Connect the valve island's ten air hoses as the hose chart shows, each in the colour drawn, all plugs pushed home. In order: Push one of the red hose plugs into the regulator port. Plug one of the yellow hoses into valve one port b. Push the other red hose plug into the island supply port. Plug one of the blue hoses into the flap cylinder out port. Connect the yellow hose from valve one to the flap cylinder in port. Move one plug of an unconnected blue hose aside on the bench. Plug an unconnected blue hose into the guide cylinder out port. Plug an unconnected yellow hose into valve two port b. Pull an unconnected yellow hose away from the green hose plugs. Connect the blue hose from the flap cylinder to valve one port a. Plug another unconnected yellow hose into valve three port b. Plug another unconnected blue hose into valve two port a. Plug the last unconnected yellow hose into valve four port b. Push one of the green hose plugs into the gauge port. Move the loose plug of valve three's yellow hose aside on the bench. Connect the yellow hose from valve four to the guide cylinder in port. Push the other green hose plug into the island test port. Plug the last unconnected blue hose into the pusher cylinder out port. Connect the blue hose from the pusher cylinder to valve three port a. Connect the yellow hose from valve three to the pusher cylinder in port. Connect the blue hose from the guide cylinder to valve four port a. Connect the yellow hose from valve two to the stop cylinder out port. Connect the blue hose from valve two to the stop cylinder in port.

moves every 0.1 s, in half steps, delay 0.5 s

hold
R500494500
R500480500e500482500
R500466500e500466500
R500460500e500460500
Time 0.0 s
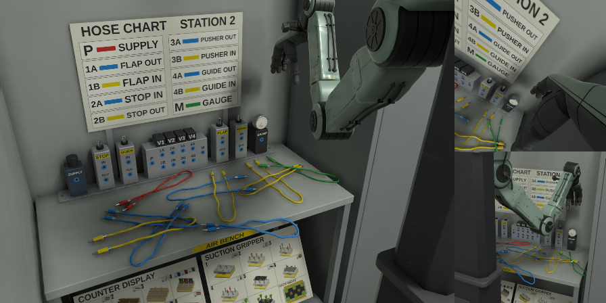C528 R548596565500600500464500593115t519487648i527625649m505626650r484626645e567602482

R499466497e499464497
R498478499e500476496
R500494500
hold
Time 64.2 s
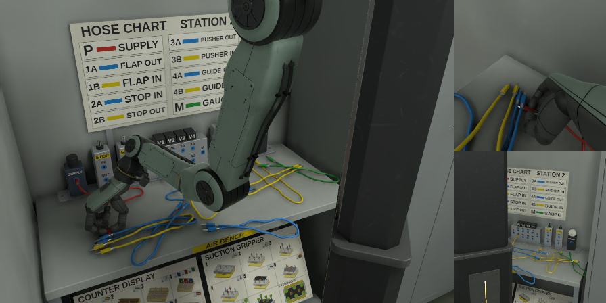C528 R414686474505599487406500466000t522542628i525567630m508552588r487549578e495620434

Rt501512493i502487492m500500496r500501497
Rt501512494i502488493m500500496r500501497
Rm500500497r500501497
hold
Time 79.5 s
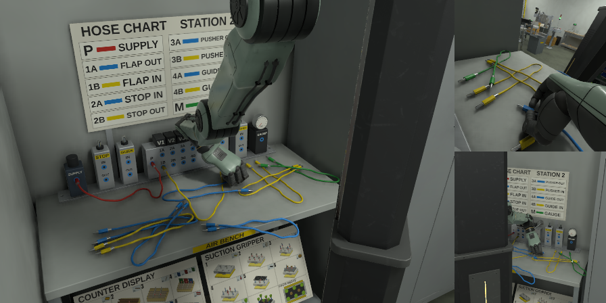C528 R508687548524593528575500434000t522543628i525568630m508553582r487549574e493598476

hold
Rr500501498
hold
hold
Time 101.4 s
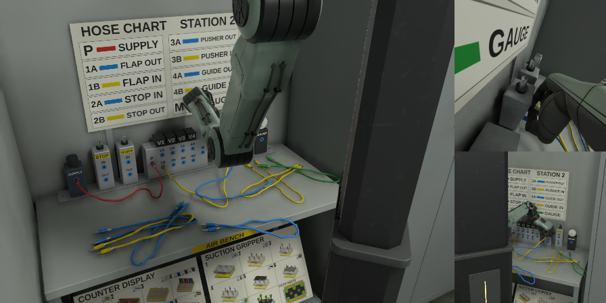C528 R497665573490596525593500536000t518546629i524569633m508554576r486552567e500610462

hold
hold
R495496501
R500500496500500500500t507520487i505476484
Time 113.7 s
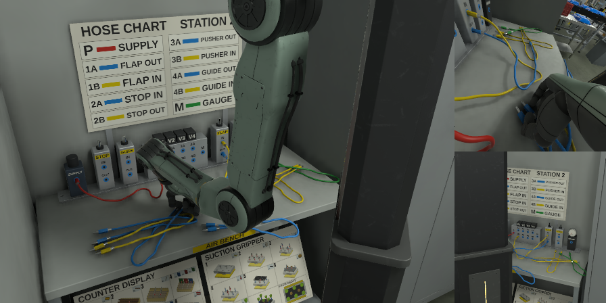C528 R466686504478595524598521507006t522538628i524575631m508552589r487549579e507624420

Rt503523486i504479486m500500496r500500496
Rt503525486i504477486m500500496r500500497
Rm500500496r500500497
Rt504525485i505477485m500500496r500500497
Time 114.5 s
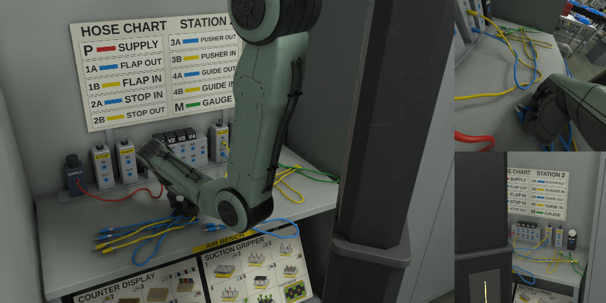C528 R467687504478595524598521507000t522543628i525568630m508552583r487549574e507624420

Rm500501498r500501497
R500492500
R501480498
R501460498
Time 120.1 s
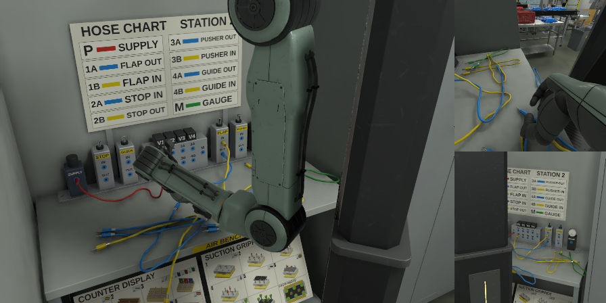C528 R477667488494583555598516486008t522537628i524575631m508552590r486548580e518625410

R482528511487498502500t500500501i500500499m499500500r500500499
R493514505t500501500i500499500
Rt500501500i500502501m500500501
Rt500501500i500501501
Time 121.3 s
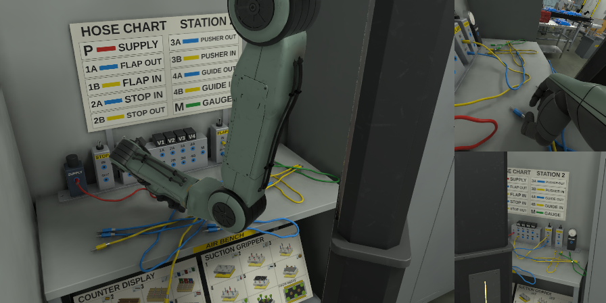C528 R459676498489590541599514495005t522538629i524574631m508552590r486548579e503624421

R501518503
R502512501
hold
hold
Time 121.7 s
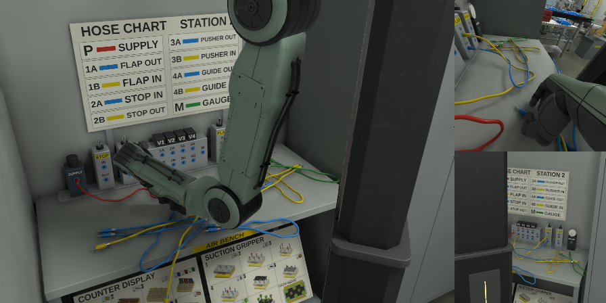C528 R460683503489592539599514494005t522538629i524574631m508552590r486548579e500623424

Rt500501500i500499500r500500501
Rt500505500i500495500
R500504500
Ri501496500
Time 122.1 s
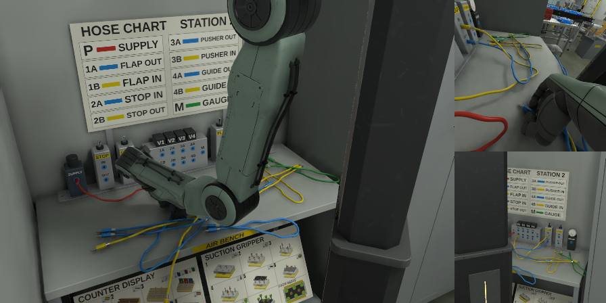C528 R460687504489592538599514494005t522538629i524574630m508552590r486548579e500623425

Rt500503498i500497499m500500499r500500499
Rt502514493i503487493m500500497r500500497
Rt503523486i504478486m500499496r500500496
Rt504525485i505476484m500500496r500500496
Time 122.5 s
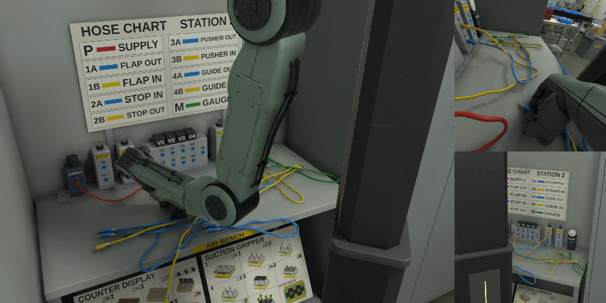C528 R460687504489592538599514494001t523541629i524571630m508552590r486548580e500623425

Rt504526484m500500496r500500497
Rm500500496r500500497
Ri505476483m500500496r500501497
R498502499m500500496r500501497
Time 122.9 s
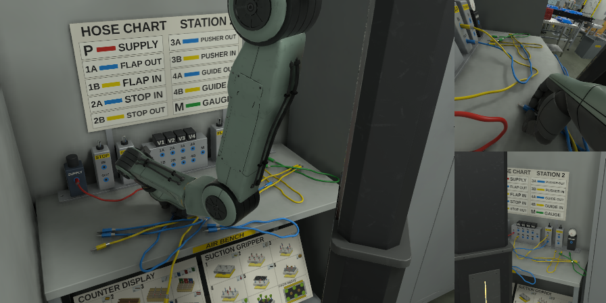C528 R460687504489592538599514494000t522543628i526568630m508552588r486548578e500623425

Rm500500496r500501497
hold
Rm500501497r500501497
hold
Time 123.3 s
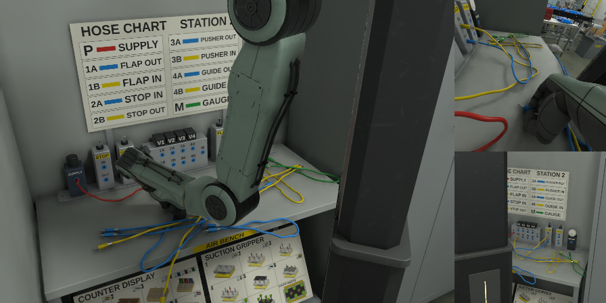C528 R460687504489592538599514494000t522544628i524568630m508552583r486549574e500623425

hold
Rm500501499r500501499
hold
hold
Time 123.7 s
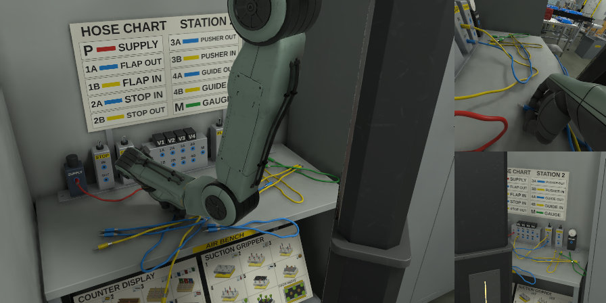C528 R460687504489592538599514494000t522544628i525568630m508552578r486550570e500623425

hold
hold
hold
hold
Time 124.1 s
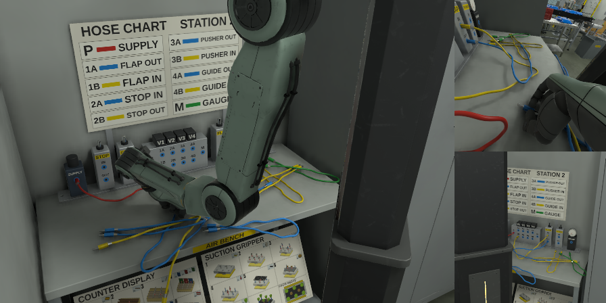C528 R460687504489592538599514494000t522544628i525568630m508553576r486551568e500623425

hold
R500492500
R499480502
R493456505500498500500t504522486i505479485m500501499r500501499
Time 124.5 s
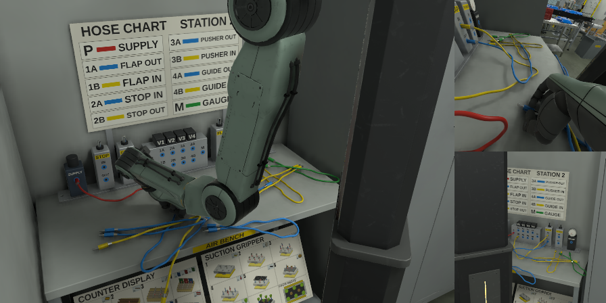C528 R460687504489592538599514494000t522544628i525568630m508554576r486551568e500623425

R484434507500496500500t503518489i503482488m500501498r500501498
R470420515499490497500t503514492i503486491m500501498r500501498
R454418524497484494500t503515492i503484491m500500499r500500499
R434436536494472490500t503518490i502482489m500500501r500500501
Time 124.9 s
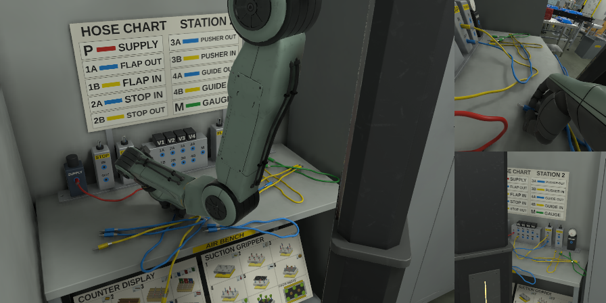C528 R460686504489592538599514494000t522544628i525568631m508554576r486551568e500623425

R417462545494460487500t503521488i502480487m500499501
R410490548494456487500t503520488
R411512546494458487500t503516491i503484490
R425534538497468489500t503518489i503482488
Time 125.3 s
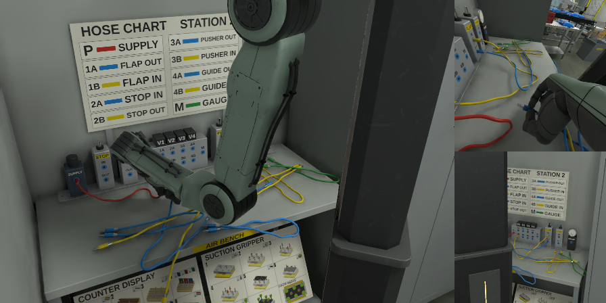C528 R455671507488592537599513500000t522544628i526568631m508555574r486552566e495621428

R443550532499478495500t504521488i505480487
R457552531501488498500t504523486i505478485m500500501
R469542531502494501500t505525483i506476482r500499500
R481528526
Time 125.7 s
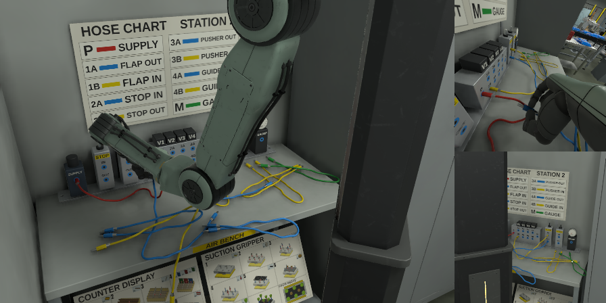C528 R437665516488595528596504528000t522544628i525568631m508554575r486553567e482616436

R491516520
R496506511
Rt504524485i505477484
R500500500t503520488i504480487m500501498r500501499
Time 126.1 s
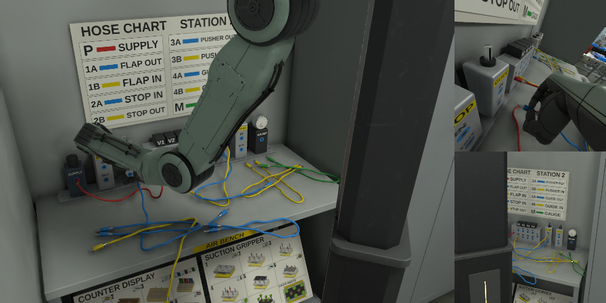C528 R425675523489596525591499541000t522544628i524568631m508554575r486552567e473610443

Rt503516491i504484490m500501497r500501498
Rt502512493i502487492
Rt502511494i502488493m500499500r500500501
Rm500499502
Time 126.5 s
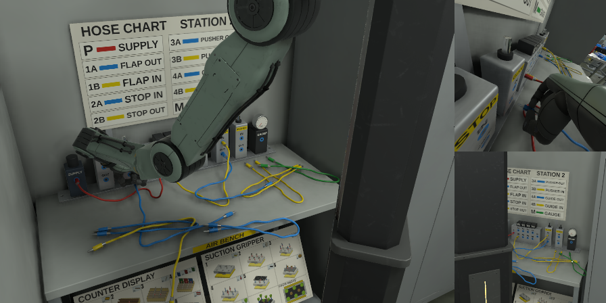C528 R423677527488596525591500542000t522544628i524568631m508554576r486552567e471608445

hold
hold
hold
hold
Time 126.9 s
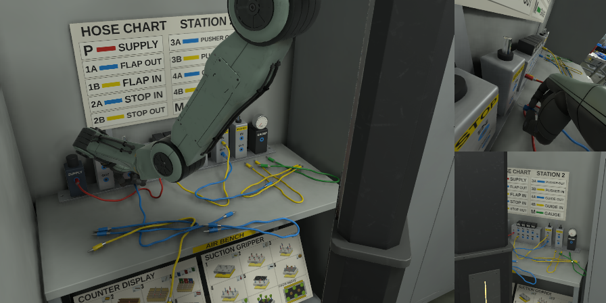C528 R423678527488596526591500542000t522544628i524568631m508555573r486552565e471608445

hold
hold
hold
hold
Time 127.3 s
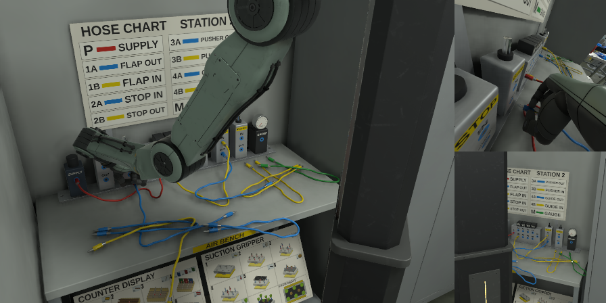C528 R423678527488596526591500542000t522544628i524568631m508554575r486552567e471608445

hold
hold
hold
hold
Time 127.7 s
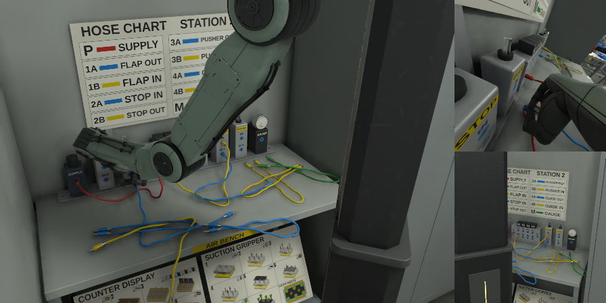C528 R423678527488596526591500542000t522544628i524568631m508554575r486552567e471608445

hold
hold
R497498510498498499500
R493496517
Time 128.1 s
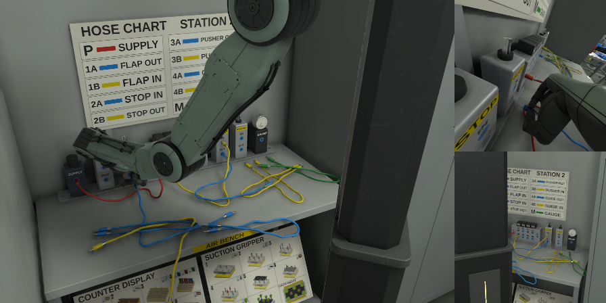C528 R423678527488596526591500542000t522544628i524568631m508554575r486552567e471608445

R493496517
R495498513
R493498512
R493498512
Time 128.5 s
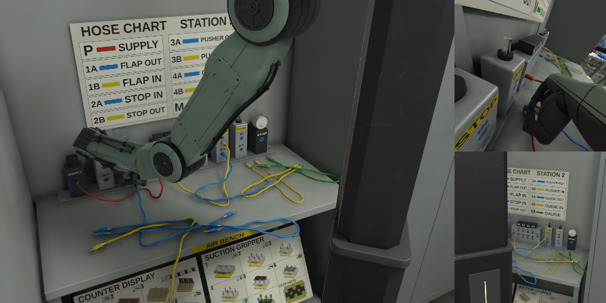C528 R423678527488596525591500542000t522544628i524568631m508554575r486552567e470607446

R492500514
R491498516
R488498516t503514492i503486491m500500501
R487498518t504517491i504483489
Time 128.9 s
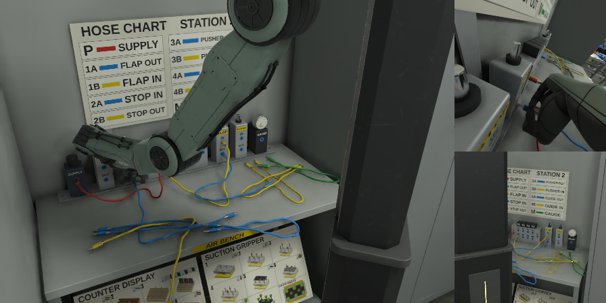C528 R421677531488596525590500543000t522544628i524568631m508554575r486552567e468605448

R486498517t504519489i505481487
R484496521t505522487i505479485
R480496523t506524485i506476483
R479496525t507525484
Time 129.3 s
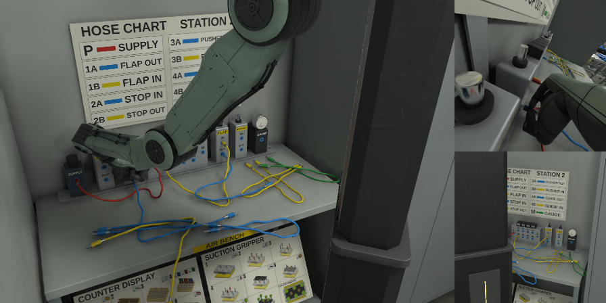C528 R420677533489596525590500543000t521544628i524568631m508554575r486552567e465602451

Ri506475482
R483494518
hold
hold
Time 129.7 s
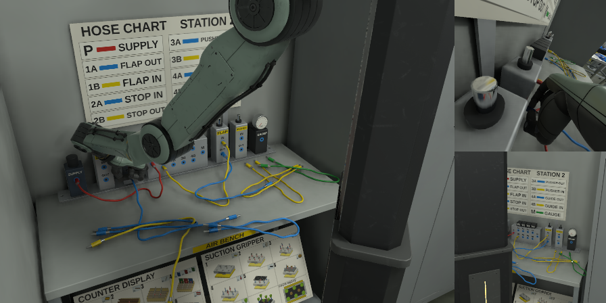C528 R419677535489596525591500542000t520544628i524569631m508554576r486552567e463599453

hold
R492498507
R501500498500500500500t505519489i504480487
R502500497t501507497i501493497
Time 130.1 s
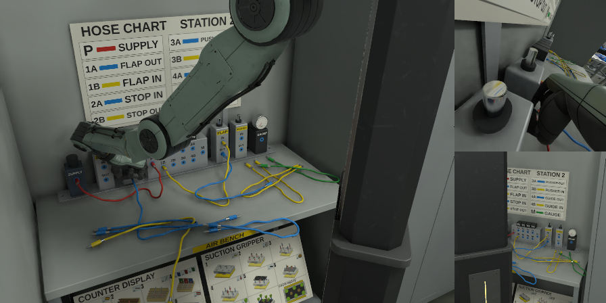C528 R419677536489596524591500542000t519545628i524569631m508554576r486552567e462598454

Rt499500500i499500500
Rt499499500i499501500
Ri500501500
R501502498t500499499i500501499
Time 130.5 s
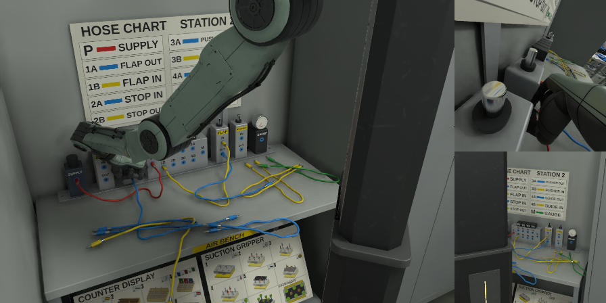C528 R419677535488596525591500542000t519545628i524569631m508554576r486552567e464600453

Rt500497500i500503500
Rt500495500i500504500
hold
Rt501499500m500499505r500498505
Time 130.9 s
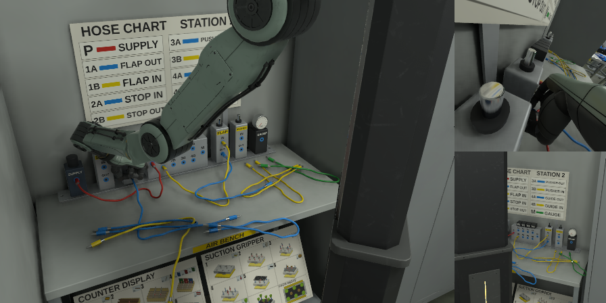C528 R419677535489596525591500542000t519543628i524570631m508554576r486552567e463600453

R500498500t502500501i500500499m500498509r501496508
R501492498m500498509r500497508
R500482496t502500501i500499500m500500507r500499506
R501470487500494500500m500501505r500500505
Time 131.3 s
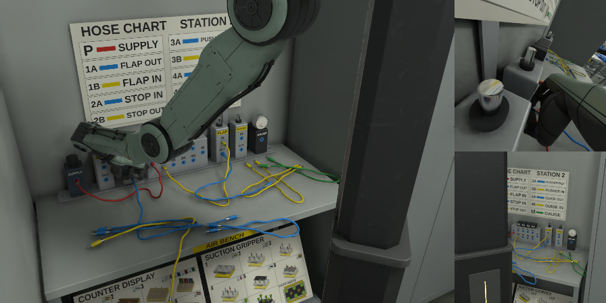C528 R419677535489596524591500542005t519540628i524574631m508554576r486552567e464600452

R504460477500486500500
R504460465503480499500m500500502
R501468457503474499500
R502474453503468499500
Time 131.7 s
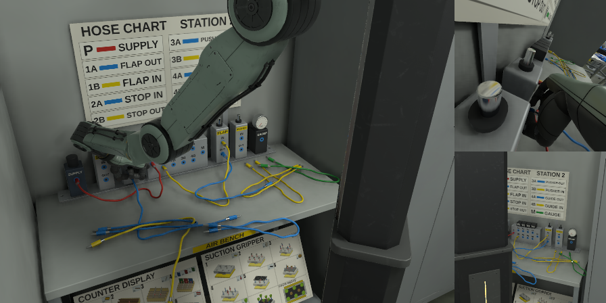C528 R419676535489596524591500542005t521539629i524574630m508552585r486549575e465601452

R500478447503464499500
R498486435503454502500
R499492426503446502500
R498496416505438503500
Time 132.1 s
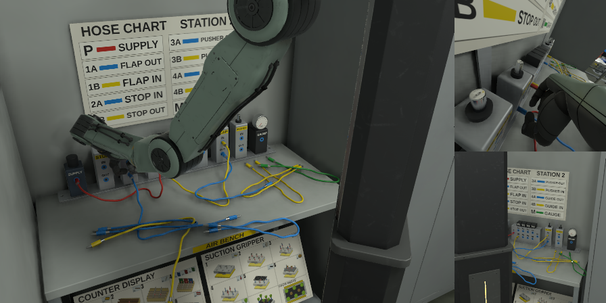C528 R419667529486596524585499552005t522539629i524574631m508552589r487549579e473610442

R496498410505434503500
R496502410504432505500
R495502412503432506500
R493502411503432506500
